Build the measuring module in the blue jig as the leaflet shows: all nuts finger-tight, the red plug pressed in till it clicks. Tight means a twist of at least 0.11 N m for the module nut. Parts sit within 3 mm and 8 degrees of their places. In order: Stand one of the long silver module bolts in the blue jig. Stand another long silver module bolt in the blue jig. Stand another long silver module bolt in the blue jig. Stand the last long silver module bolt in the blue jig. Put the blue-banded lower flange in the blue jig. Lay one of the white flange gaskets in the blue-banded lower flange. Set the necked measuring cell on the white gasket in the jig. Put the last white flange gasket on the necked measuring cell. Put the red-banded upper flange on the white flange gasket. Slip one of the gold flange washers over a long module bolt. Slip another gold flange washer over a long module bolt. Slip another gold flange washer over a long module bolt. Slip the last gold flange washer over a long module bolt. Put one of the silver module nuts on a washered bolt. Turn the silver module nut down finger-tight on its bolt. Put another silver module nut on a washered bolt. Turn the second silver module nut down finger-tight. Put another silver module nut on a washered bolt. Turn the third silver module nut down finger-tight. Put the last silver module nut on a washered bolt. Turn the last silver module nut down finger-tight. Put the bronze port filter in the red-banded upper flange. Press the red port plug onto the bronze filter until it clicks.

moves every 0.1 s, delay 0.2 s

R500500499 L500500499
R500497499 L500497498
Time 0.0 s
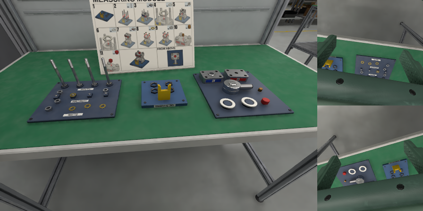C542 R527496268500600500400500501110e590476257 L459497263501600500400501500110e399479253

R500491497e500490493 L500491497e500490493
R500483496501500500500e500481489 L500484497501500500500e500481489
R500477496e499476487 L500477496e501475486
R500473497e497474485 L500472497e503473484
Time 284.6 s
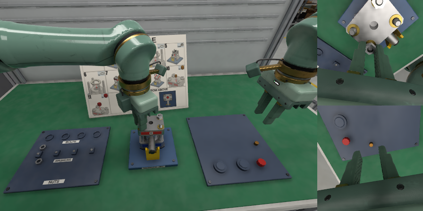C542 R574575322500600500492500600030e624523269 L488581318500600501557501418016e418520299

hold
hold
L500500499
hold
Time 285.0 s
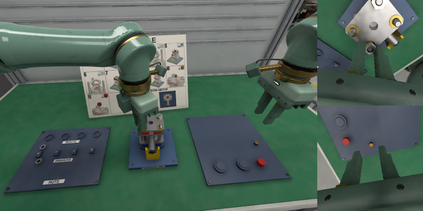C542 R574575322500600500492500600030e624523269 L488581318500600501557501418016e418520299

hold
hold
L499500500
hold
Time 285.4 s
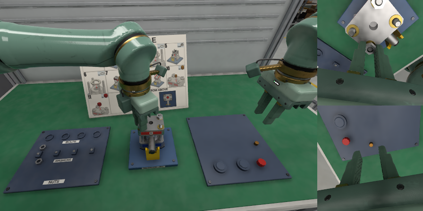C542 R574575322500600500492500600030e624523269 L488581318499600501557501418016e418520299

hold
hold
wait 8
L499500499500500500504
hold
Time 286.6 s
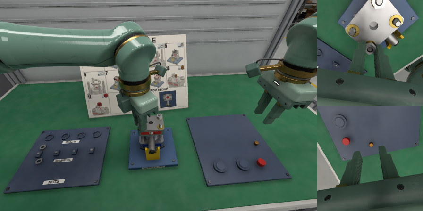C542 R574575322500600500492500600030e624523269 L488581318500600501557501418016e418520299

hold
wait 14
L500500500500502500500
L500500500500509500500
L499500500500514500500
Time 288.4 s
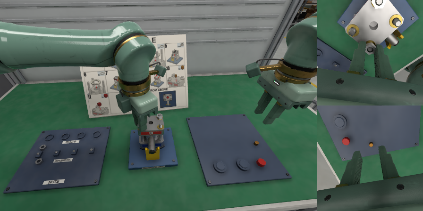C542 R574575322500600500492500600030e624523269 L488581318500600501557501418016e418520299

L499500499500515500500
L500500499500515500500
L500500499500516500500
L499500500500516500500
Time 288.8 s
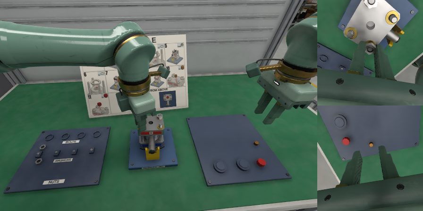C542 R574575322500600500492500600030e624523269 L488581318500600501542501409016e418520299

L499500500500515500500
L499500499500515500500
L500500499500515500500
L500500499500516500500
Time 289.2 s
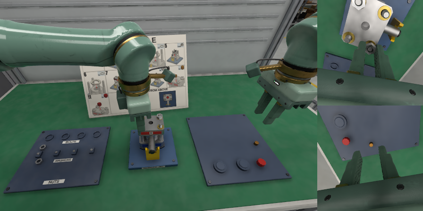C542 R574575322500600500492500600030e624523269 L488581318500600501520501402016e418519299

L500500500500516500500
L499500500500515500500
L499500499500515500500
L499500499500515500500
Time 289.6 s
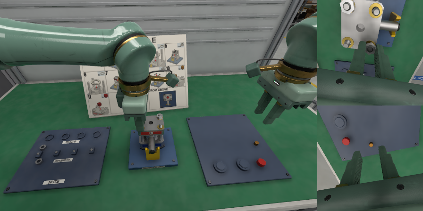C542 R574575322500600500492500600030e624523269 L488581318501600501496501400016e418518299

L500500499500515500500
L500500499500515500500
L500500499500516500500
L499500500500513500500
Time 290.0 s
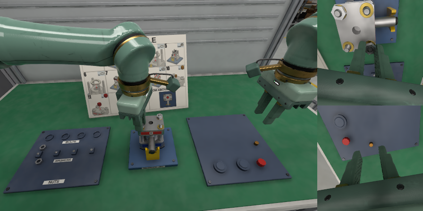C542 R574575322500600500492500600030e624523269 L487581318501600501474501403016e418517298

hold
hold
L500500499500501501500
L500500499500512501500
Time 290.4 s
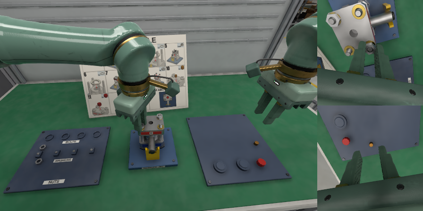C542 R574575322500600500492500600030e624523269 L487581318501600501458501409016e418517298

L499500499500524500500
L499500500500530500500
L499500500500531500500
L499500499500531501500
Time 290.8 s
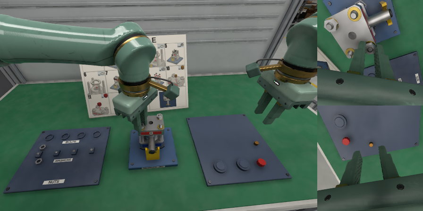C542 R574575322500600500492500600030e624523269 L487581318501600501442501418016e418516298

L499500499500531501500
L499500499500531501500
L499500499499530500500
L499500499499530500500
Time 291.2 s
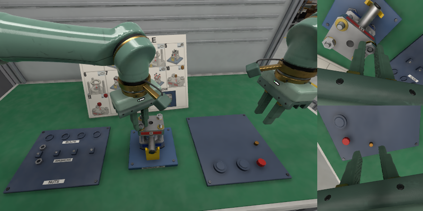C542 R574575322500600500492500600030e624523269 L487581318501600501412501453016e419515298

L499500499500531501500
L499500499500531501500
L500500499500530501500
L499500499500519501500
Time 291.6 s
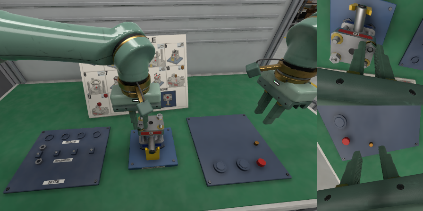C542 R574575322500600500492500600030e624523269 L487581318501600500400501497016e419514297

L499500499500507500500
hold
hold
L500500499500500500515
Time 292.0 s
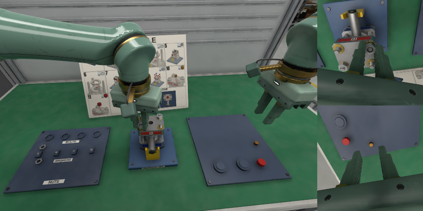C542 R574575322500600500492500600030e624523269 L487581319501600500403501526016e419513297

L500500499500500500510
L499499500
hold
hold
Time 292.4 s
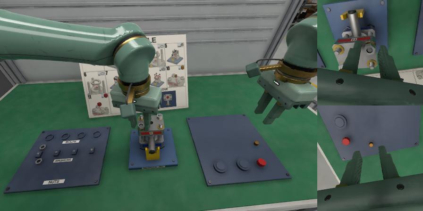C542 R574575322500600500492500600030e624523269 L487582318501600500404501526026e419513297

hold
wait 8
L500500499500494500500
L501500499500482500500
L501499499500473500500
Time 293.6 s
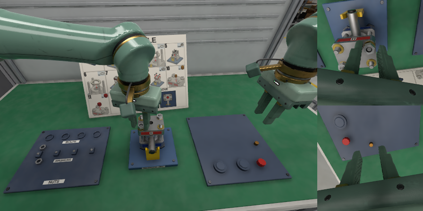C542 R574575322500600500492500600030e624523269 L487581319501600500403501526026e419513297

L500499500500469500500
L499500500500469500500
L499500500500469500500
L500500499500469500500
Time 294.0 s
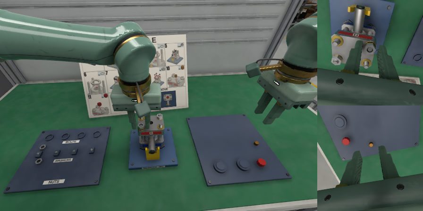C542 R574575322500600500492500600030e624523269 L487581318501600500400501491026e419514298

L500499499500469500500
L500499499500469500500
L500499499501469500500
L500500500501469500500
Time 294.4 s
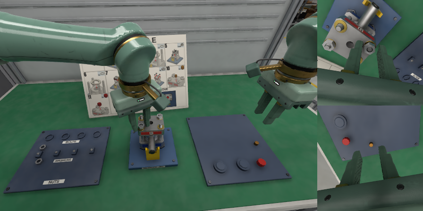C542 R574575322500600500492500600030e624523269 L487581318501600500415501447026e419515298

L500500499500469500500
L500500499500469500500
L499500500500470500500
L499499500500470500500
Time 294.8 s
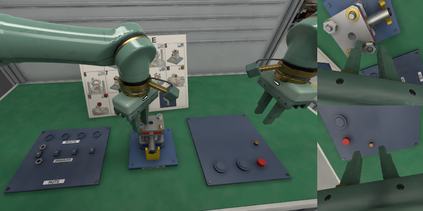C542 R574575322500600500492500600030e624523269 L487581318500600501448501415026e419516298

L500499500500469500500
L500499499500469500500
L500500499500469500500
L500500499500469500500
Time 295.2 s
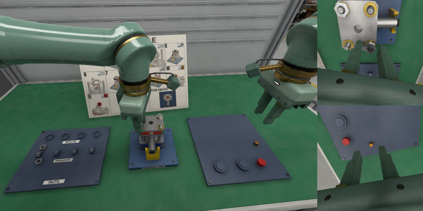C542 R574575322500600500492500600030e624523269 L487581318500600501491501400026e419517299

L500500499500469500500
L500499499501469500500
L500499499501469500500
L500500500500469500500
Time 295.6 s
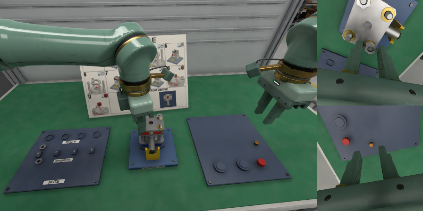C542 R574575322500600500492500600030e624523269 L488581318499600501537501407026e419519299

L500500500500469500500
L500500499500470500500
L500499499500470500500
L500499500500469500500
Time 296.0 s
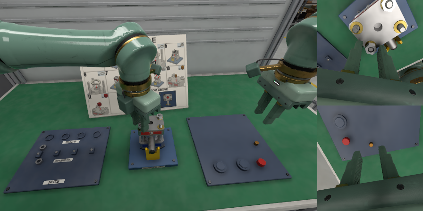C542 R574575322500600500492500600030e624523269 L488581318499600501575501434026e418520299

L500500500500475500500
L500500499500487500500
hold
hold
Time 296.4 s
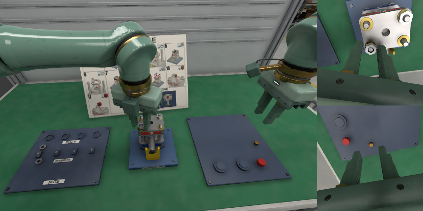C542 R574575322500600500492500600030e624523269 L488581318499600500596501471026e418522300

hold
hold
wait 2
L499499499500500500495
hold
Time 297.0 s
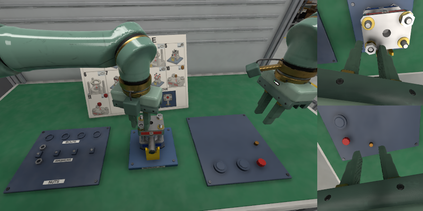C542 R574575322500600500492500600030e624523269 L488581318499600500597501474026e418522300

L500500499500500500495
hold
L499500500500500500495
L499500500
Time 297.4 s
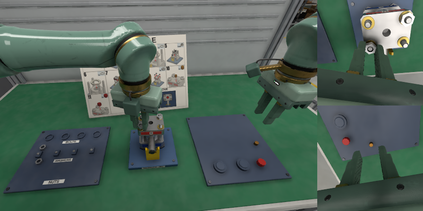C542 R574575322500600500492500600030e624523269 L488581318499600500597501474017e418522300

L500500500500500500495
L500500499500500500504
hold
hold
hold
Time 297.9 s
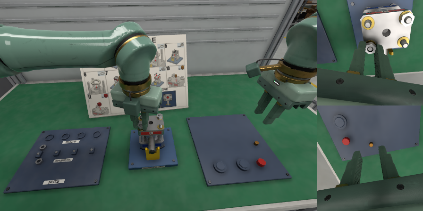C542 R574575322500600500492500600030e624523269 L488581318499600500597501474016e418522300

hold
hold
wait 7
L500499500500508500500
L500499500500523500500
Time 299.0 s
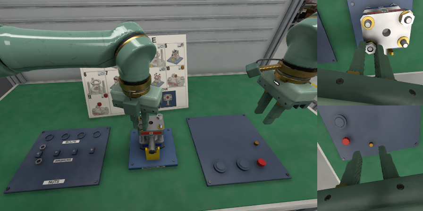C542 R574575322500600500492500600030e624523269 L488581318499600500597501474016e418522300

L499499500500535500500
L499499499501539500500
L499499499500540500500
L499499500500540500500
